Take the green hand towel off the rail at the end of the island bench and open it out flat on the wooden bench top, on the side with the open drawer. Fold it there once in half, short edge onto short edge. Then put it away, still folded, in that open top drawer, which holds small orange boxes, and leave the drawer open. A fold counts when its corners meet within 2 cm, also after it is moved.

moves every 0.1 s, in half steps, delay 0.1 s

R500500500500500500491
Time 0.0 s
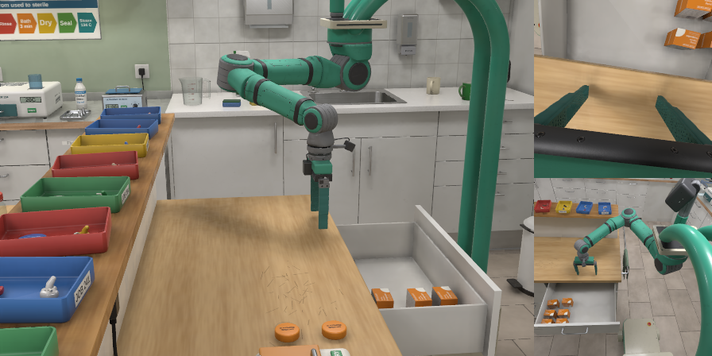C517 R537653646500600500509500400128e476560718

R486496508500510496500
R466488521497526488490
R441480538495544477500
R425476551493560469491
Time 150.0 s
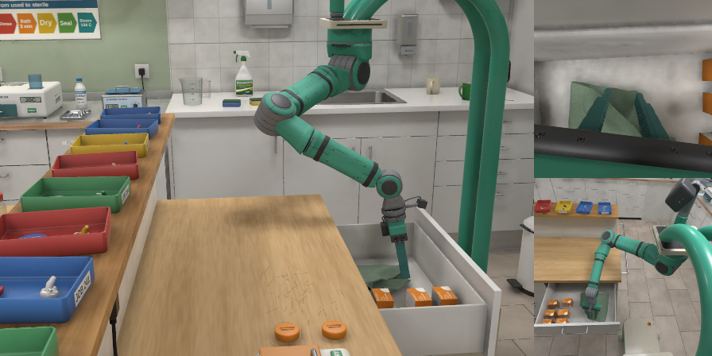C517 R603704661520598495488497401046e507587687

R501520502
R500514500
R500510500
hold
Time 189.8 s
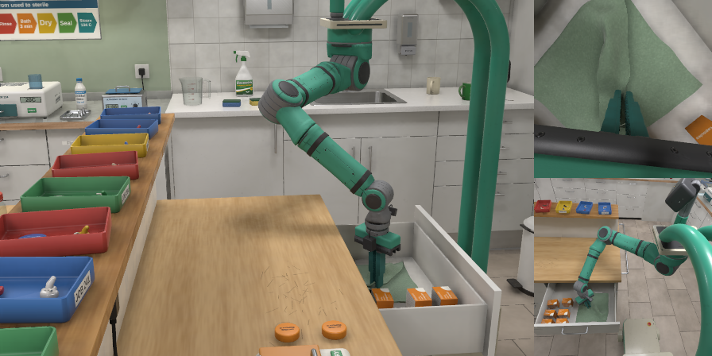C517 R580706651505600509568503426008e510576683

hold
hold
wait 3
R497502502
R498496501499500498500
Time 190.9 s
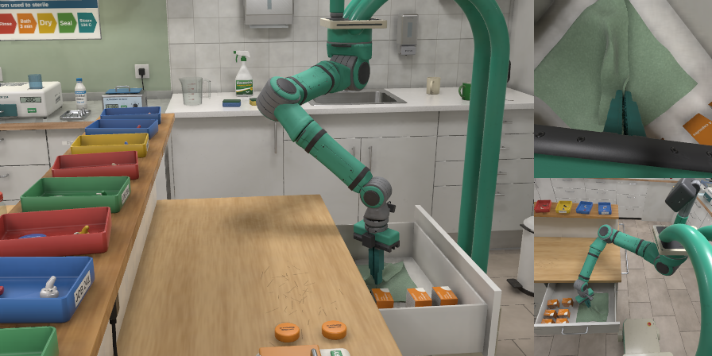C517 R580703650507599508568501427004e509573684

R502482496499500498500
R503486498499498498500
hold
hold
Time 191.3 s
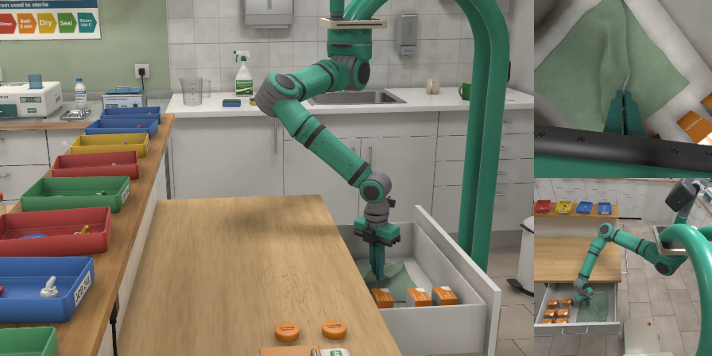C517 R581700650508599507569500428004e508571684

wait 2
R507494493498496497500
R516490488493492493500
R527486483488486488500
R537486480486480485500
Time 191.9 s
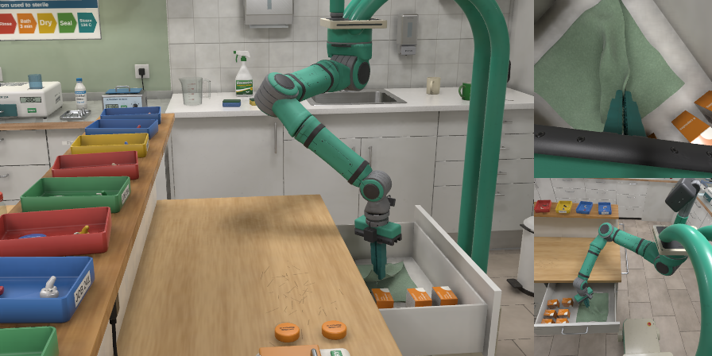C517 R583699648511599504572495430004e507571685

R544492480488478484500
R547502481487476482500
R544508484488476484500
R540512489489478486500
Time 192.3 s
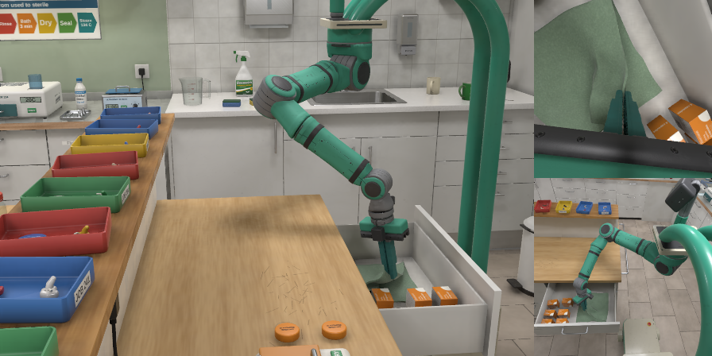C517 R592698644523597498581480444004e506576686

R539514495491480485500
R536516497491482485500
R527512498493484488500
R521510499495488491500
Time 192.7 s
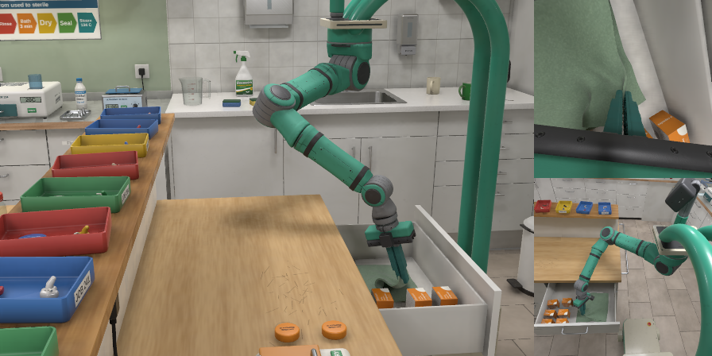C517 R600701643533594496585469458004e506582687

hold
hold
R500500500
hold
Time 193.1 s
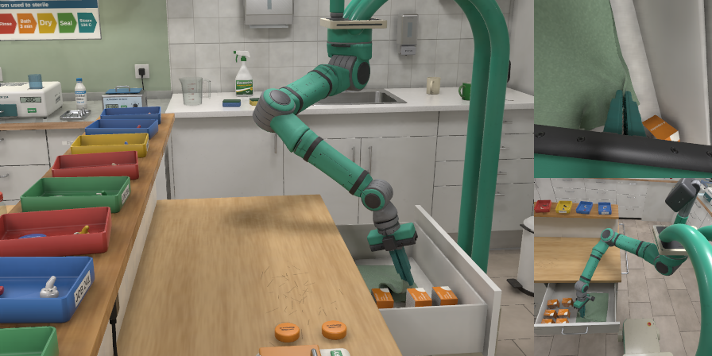C517 R602702643536593496586466462004e506583687

hold
R504500500500496500500
R510504501501492502500
R515508502501488502500
R518510503501486502500
R515510502501484502500
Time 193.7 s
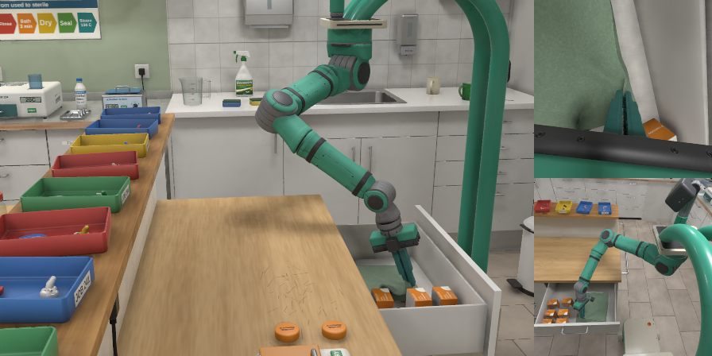C517 R604703643535594499588467467004e509585685

R510512501500484504500
R506510501502486503500
R503508501501490502500
R500506500
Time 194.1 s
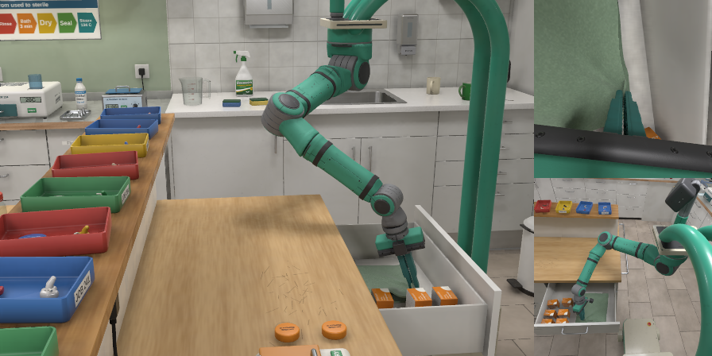C517 R606705644533594503592469477004e513586683

hold
hold
R500500500
R500500500500500500518
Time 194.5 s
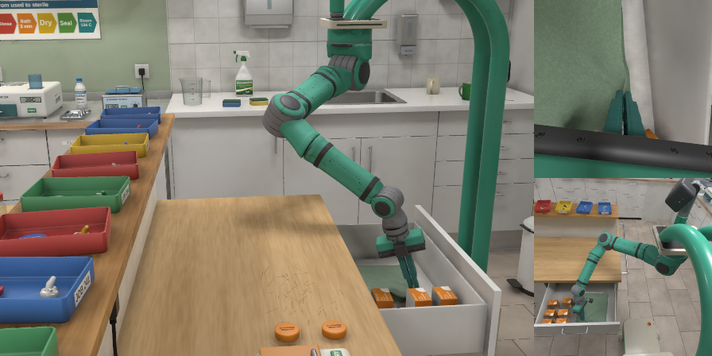C517 R606706644533594503592469478004e513586683

R500496500499500503500
R502492499500500504500
hold
R500496500501500502518
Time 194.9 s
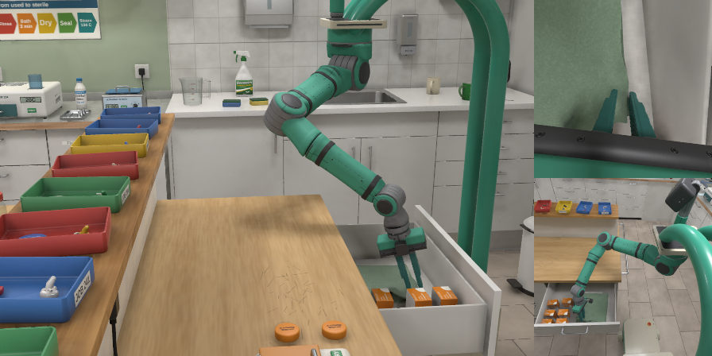C517 R607705644531595504593471478022e514585682

R500494500499500503500
R503488501499500503506
R501482502500502504500
R497474502501506506513
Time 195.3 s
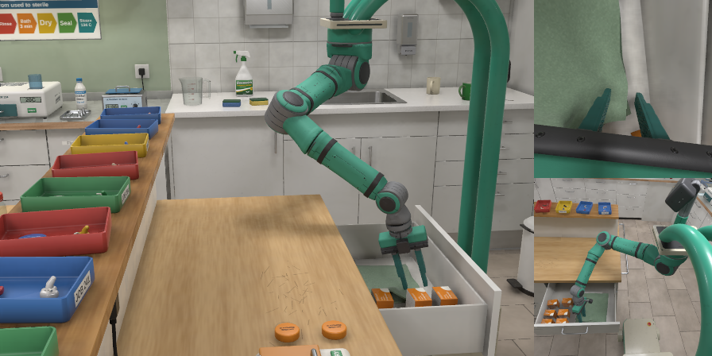C517 R607703644529596503594473477046e515582681

R495462503502510508500
R491448505504514510513e505446490
R486436508506520510500e501436494
R482430513506526510513
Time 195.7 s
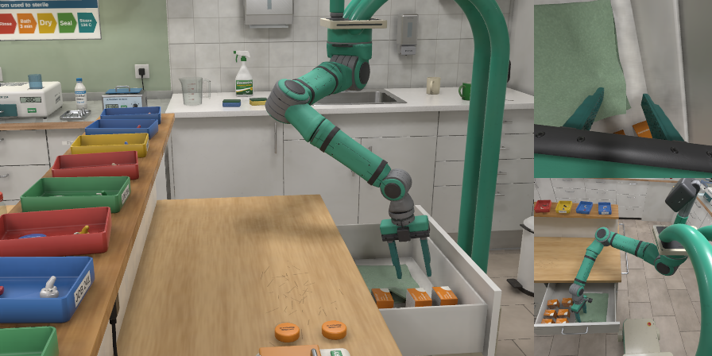C517 R605692645522597503592480467072e515572679

R477426516508532509500
R477424519508534509513
R477424519507536507500
R478424518507536507512
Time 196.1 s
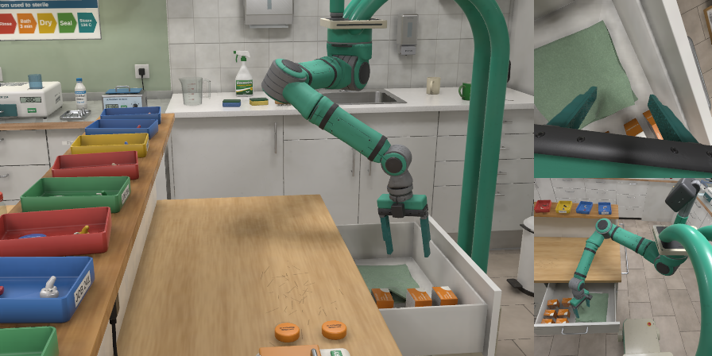C517 R600676648517599503582488444098e512557682

R477426519508534509500
R477426519508534509513e494430518
R477426519507534507500e494428520
R478428518507532507505
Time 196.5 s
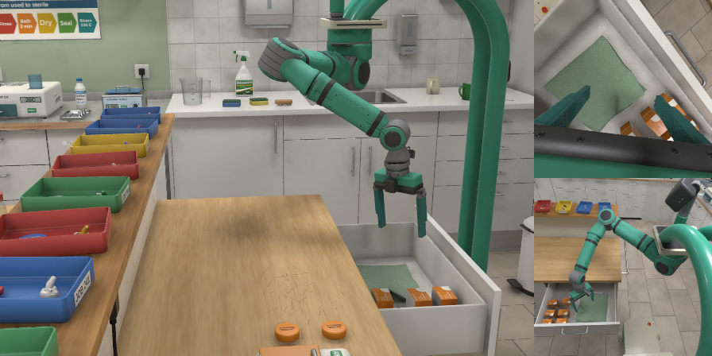C517 R595660652511599503565495424123e510543686

R482442513506526506500
R487462510505518504500
R494482506504508502500
hold
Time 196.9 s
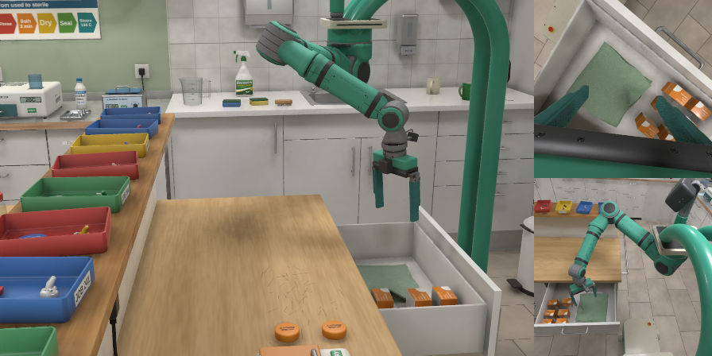C517 R592651655509599505554500416128e509535689

hold
R500500500500500500500
hold
R499502498500502500487
R495518491500506500500
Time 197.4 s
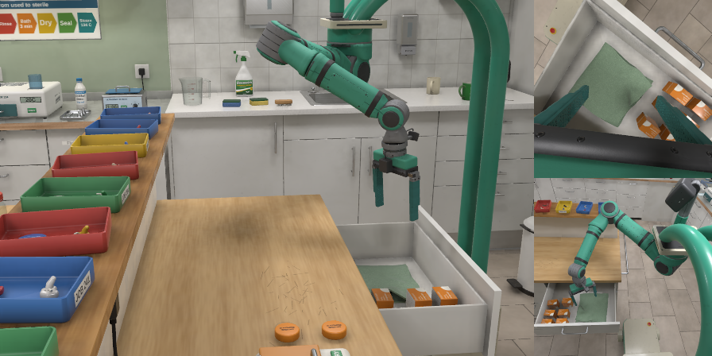C517 R592652654509599506553500415116e510535689

R491538485500512500473
R485562476500518500500
R481578469498524501474
R478588464498528501500
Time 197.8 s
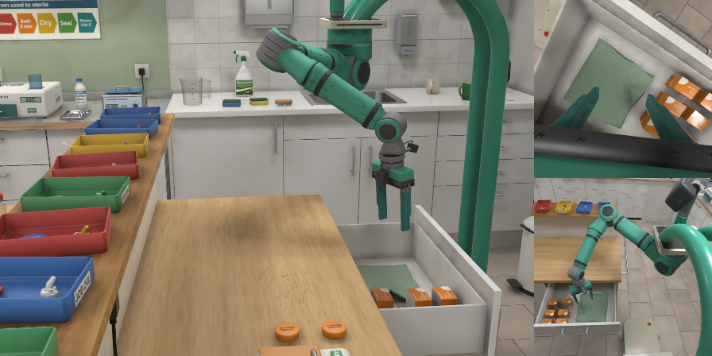C517 R590664650509599505542500409063e510543686

R475588464498528501474e508554483
R475588464498528501500
R479584466498526501489
R477578470498522501500
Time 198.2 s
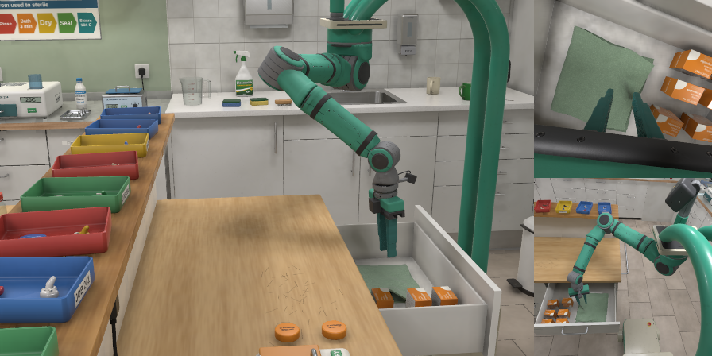C517 R585682642509600503523501403025e511556683

R476570472498516501494
R474562476498512501500
R475556478498508501497
R479552480498506501500
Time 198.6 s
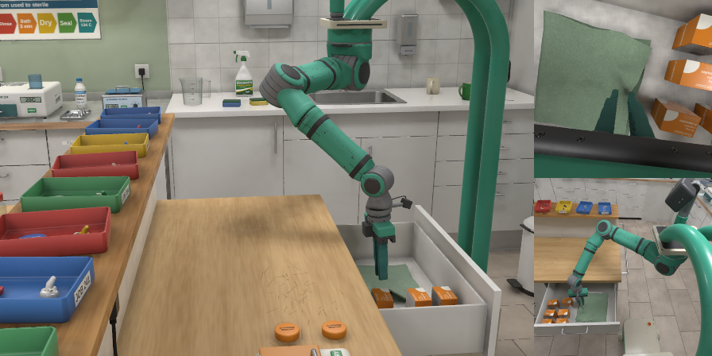C517 R579696637508600502513500401016e512567682

R486546485499506498500
R492536491
R498528497
R510520496
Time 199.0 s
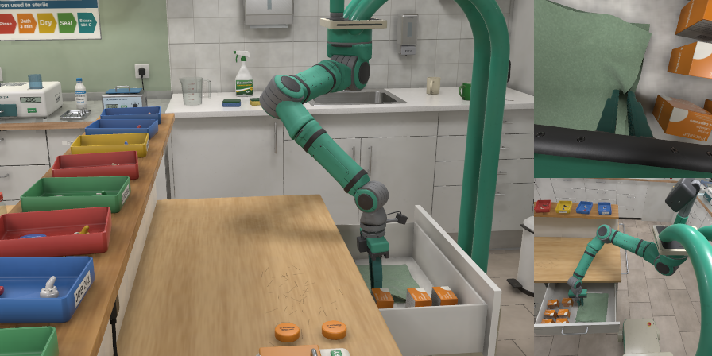C517 R578705634509600501511500401016e512574682

R518514498499500498500
R525506499500500496500
R529502498500500493500
R534500498500500493500e512506493
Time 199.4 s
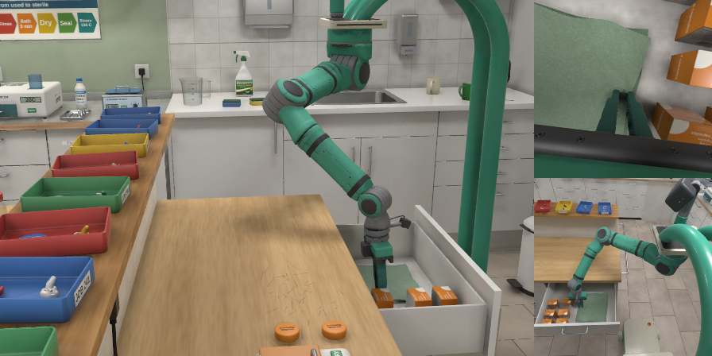C517 R583707634512599501511500401016e514576681

R532500499500500493500
R532498499501500494500
R533500501501500494500
R535500500499500494500
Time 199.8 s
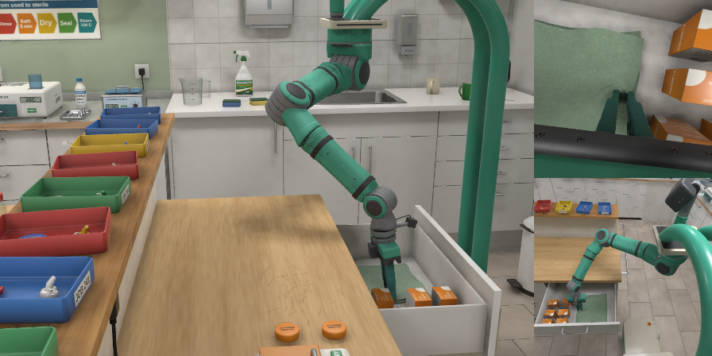C517 R590707634516599502511500401016e516578679

R532500499499500494500
R533498501501500494500
R533500501
R533500501500500496500
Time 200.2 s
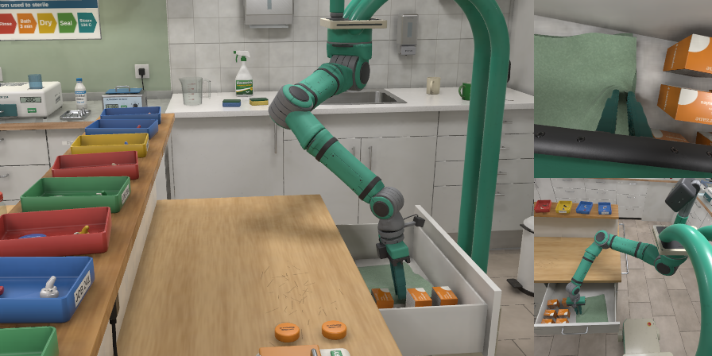C517 R597706634520598502511500401016e519580678

R533500501500500496500
R531500500500500496500
R532500499500500496500
R525498499500500496500
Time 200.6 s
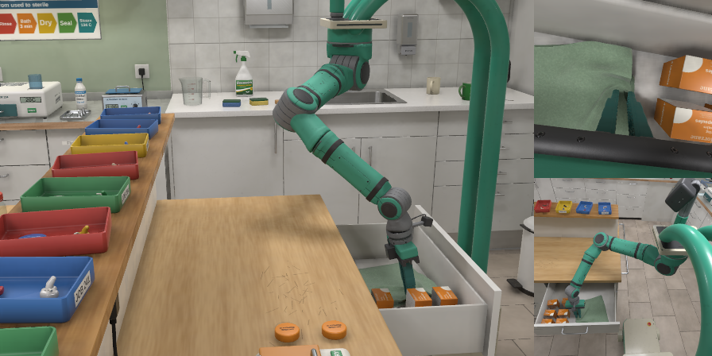C517 R603707634523597502511500401016e522582677

R519498500501500497500
R510500501
hold
hold
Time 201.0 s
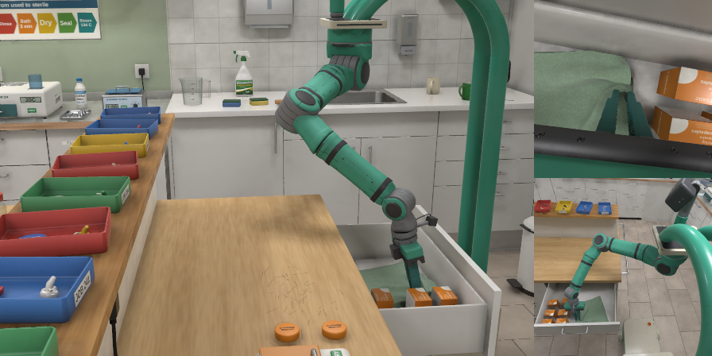C517 R606706634524597502511500401016e523582677

hold
R497492502
R495482503500500500503
R490472506499498503500
R485464514500494504515
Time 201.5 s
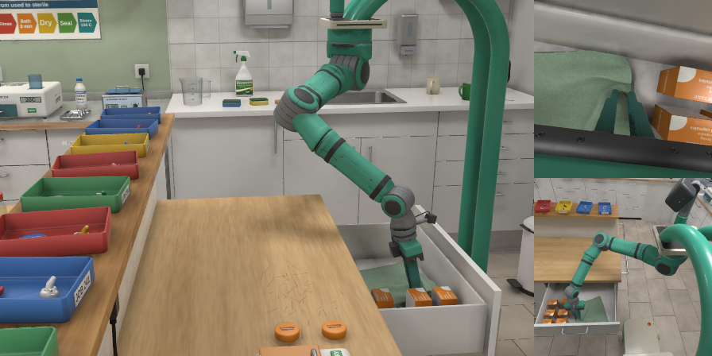C517 R605703635523597502512500401019e521579677

R478464530499488506500
R472468543500484507517
R468472550500480507500
R467472553499478510522
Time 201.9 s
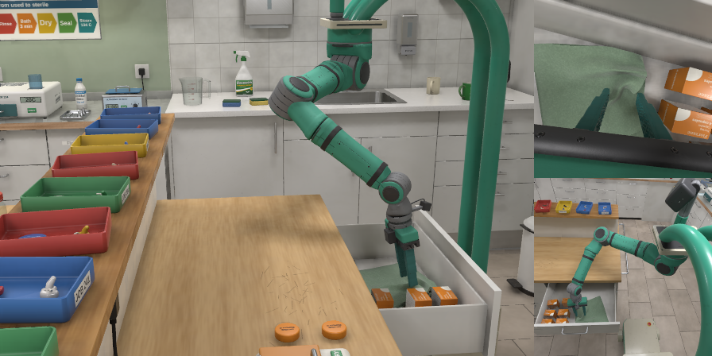C517 R599696643518598504523499403051e517571679

R465478554499478510500e486454508
R469484552498478508511e488460507
R472490543499482506500
R479494531499488506500
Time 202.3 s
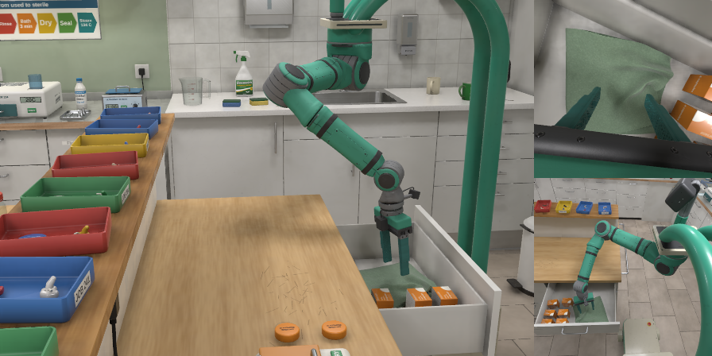C517 R593692653512599504537499407084e513563681

R489496516
R497498507501498502500
hold
hold
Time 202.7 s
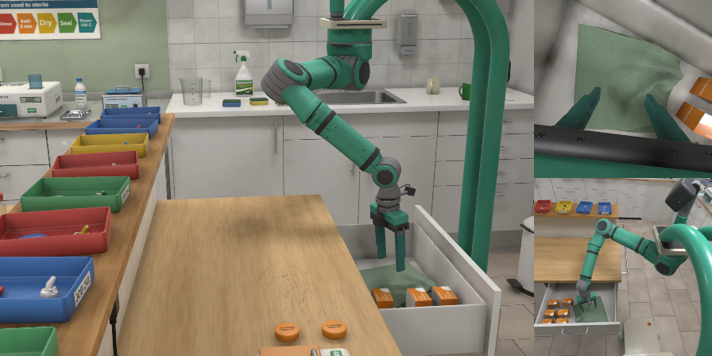C517 R591692656510599504540500408084e513561681

R489508497499500506500
R478516495496500512497
R464526491491500520500e517512490
R456532489490500525496e515528491
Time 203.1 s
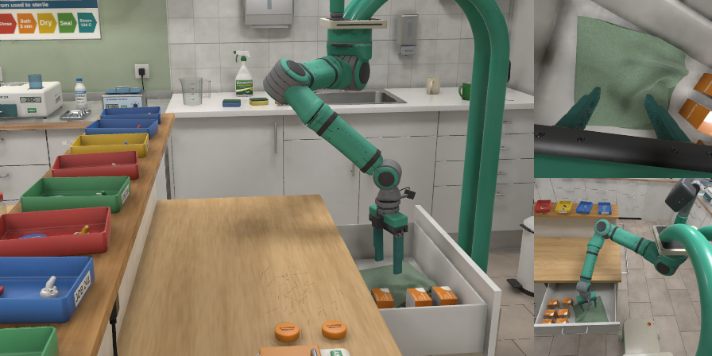C517 R587695654502600501540500408084e515562680

R453536489489500528500e519532488
R456534489490500525500e515536491
R470532493493500516500e502544499
R485530498496500509500e499540503
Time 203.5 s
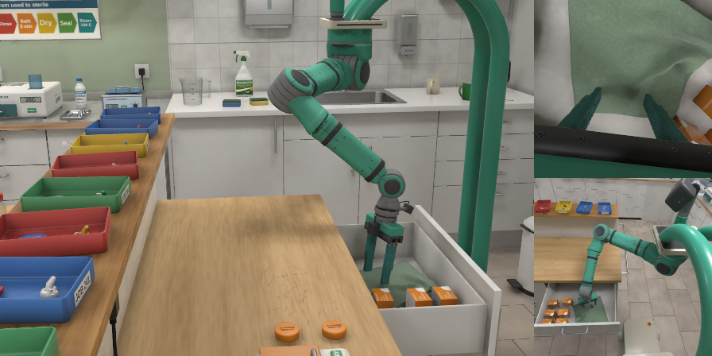C517 R578703652486599494540500408080e517570678

R493526497
R497522499
R500516500
R501508502
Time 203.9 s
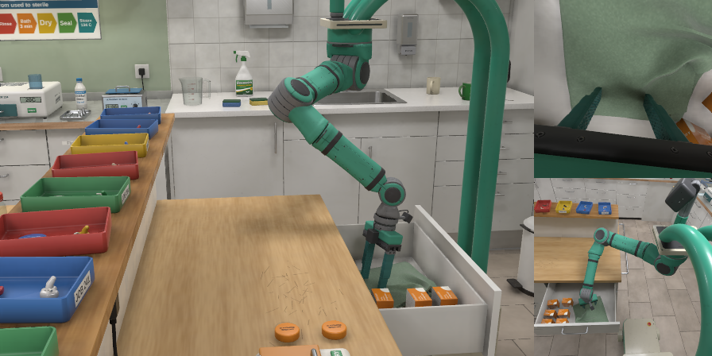C517 R577707652484598494540500408080e518575678

R500504500
hold
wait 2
R496502505500504500500
R490502511500508500500
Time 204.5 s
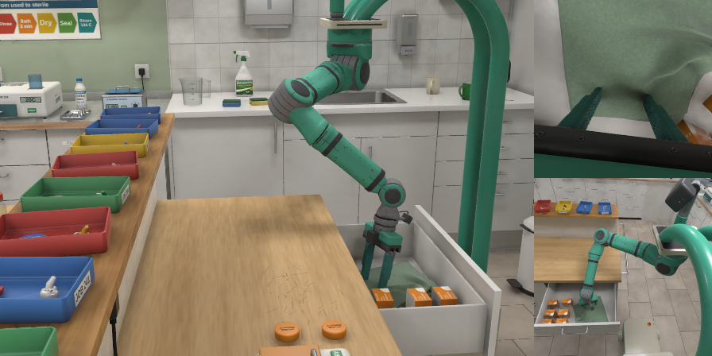C517 R577707652484598493539500408080e518575679

R483504518500512500500
R479504523500516500500
R475502525502518499500
R475502525503520501500
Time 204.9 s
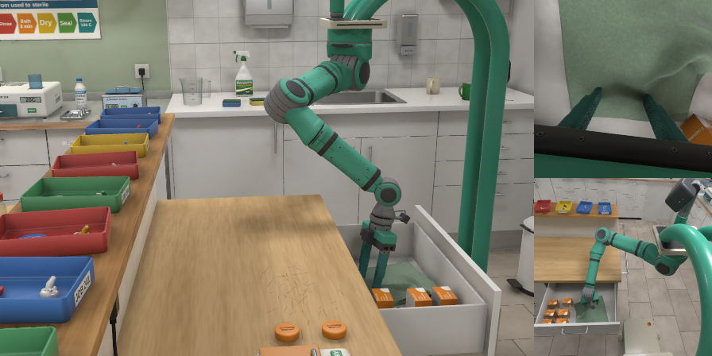C517 R573707656484599495529500404080e513575681

R474502523501520502500
R474502523501520502500
R472502524500520500500
R474504523500520500500
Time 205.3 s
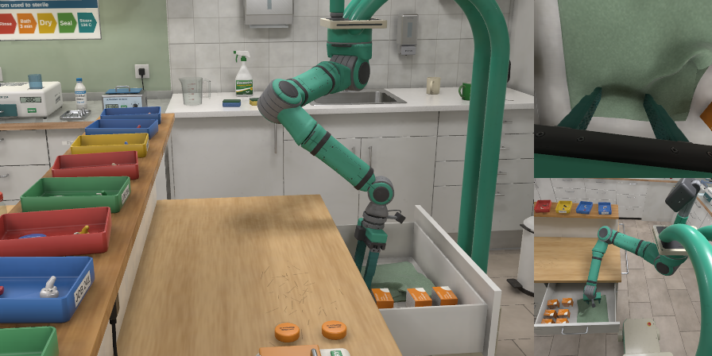C517 R568707660483599497515500401080e508576684

R479504520501516502500
R483502515503512501500
hold
hold
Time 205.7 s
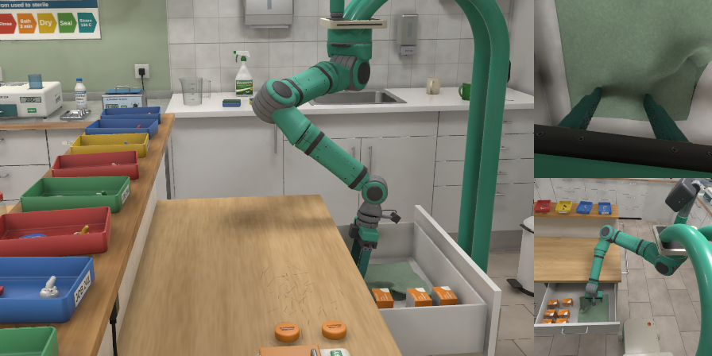C517 R565707663483599499506500400080e505576687

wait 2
R499490503500502500500
R504478500499504498500
R516466492499514494500
R531462481499526491500
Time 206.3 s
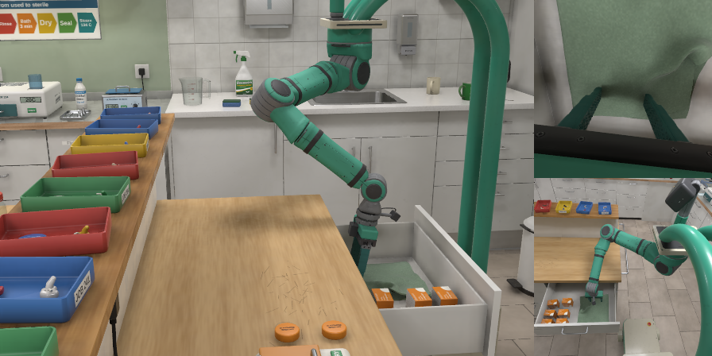C517 R566705663484599499504500400080e504574687

R545466470497542488500
R558474460496556486500
R562478455496562486500e510520494
R562480455494562487500e514520492
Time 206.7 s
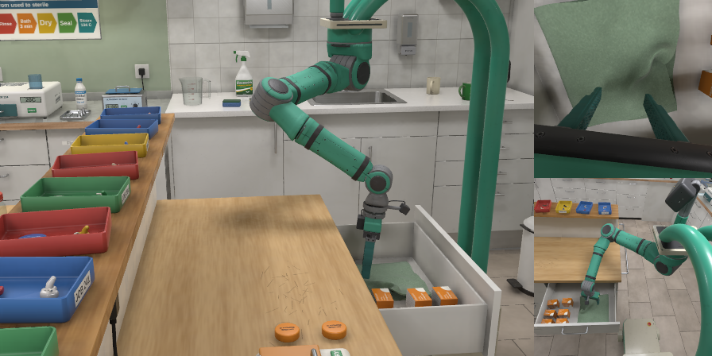C517 R576698656493600501470499405080e505577687

R551486457493562488500e508524498
R538492458491562489500e502528503
R525500461489562490500e499530506
R515506463489564493500
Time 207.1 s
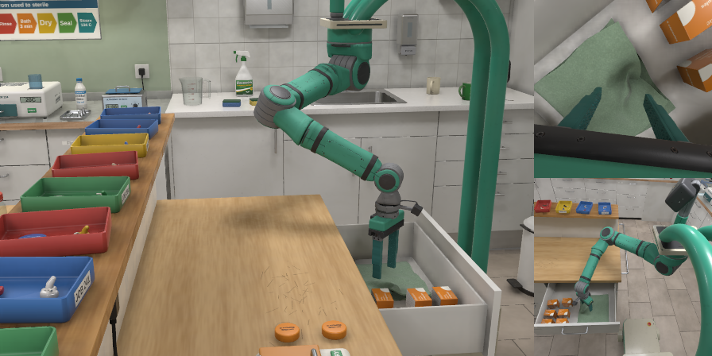C517 R587695647501600497431499428080e507583686

R510510463490564495500
R509508464490562495500
R508510467490558495500
R507514470490552495500
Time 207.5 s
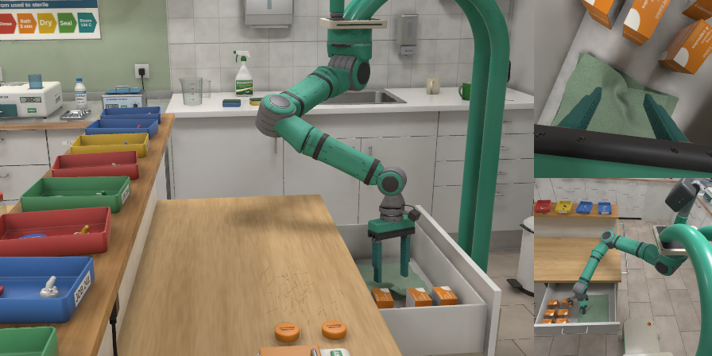C517 R589697639502599489406499467080e507590688

R506520480492536498500
R504528491494520499500
R501534494497510499500
R501534494497506499500
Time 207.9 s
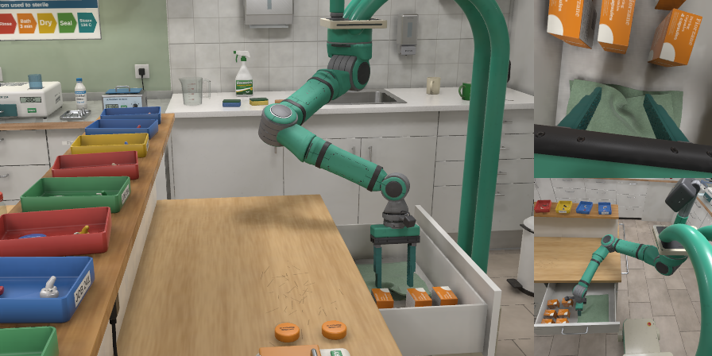C517 R590702636501599484401499490080e509597688

R501528497497504499500
R500522500
R500514500
R500510500
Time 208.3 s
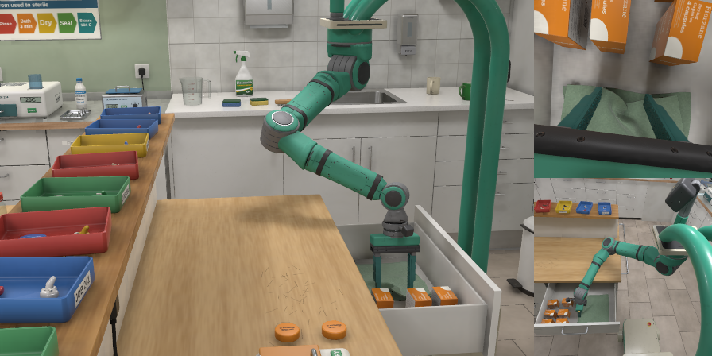C517 R590708635501599483400500492080e510600689

hold
hold
R500508500500500500506
R498508501500500500511
hold
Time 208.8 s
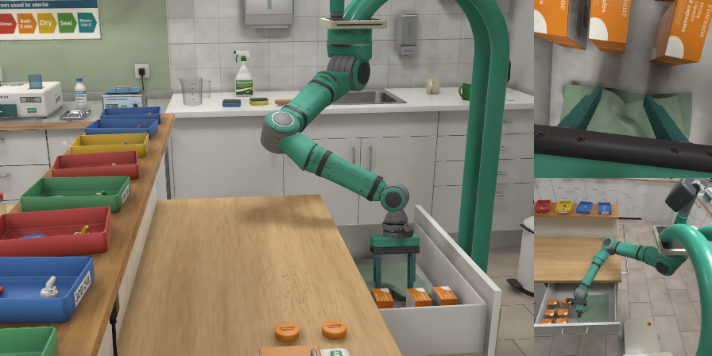C517 R590708635501599483400500493090e510600689

R496506500498500501506
hold
R496508500501500502505
hold
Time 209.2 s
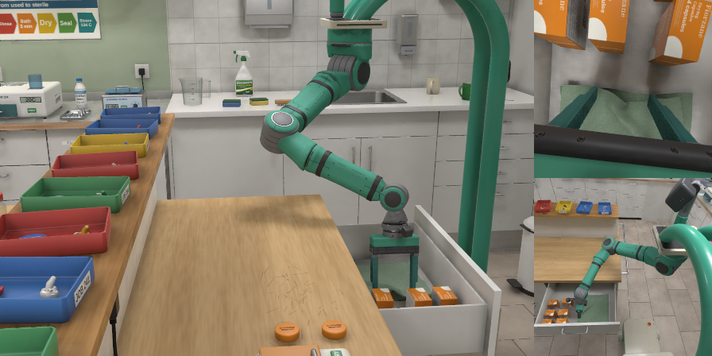C517 R590708635501598482400500493100e510600689

R496506500500500500505
hold
R496508500500500500506
hold
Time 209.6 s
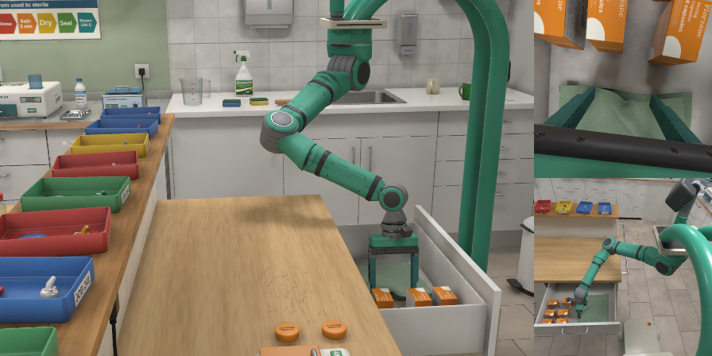C517 R589708635501598483400500493109e510600689

R494506501
hold
hold
hold
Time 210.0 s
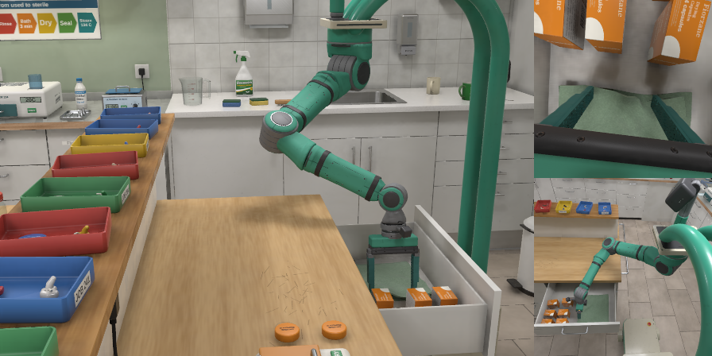C517 R589708635501598483400500493109e509600689

R496508500501498502504
R493508500501496502507
R493506500
R494506499498496501504
R493506497498496501500
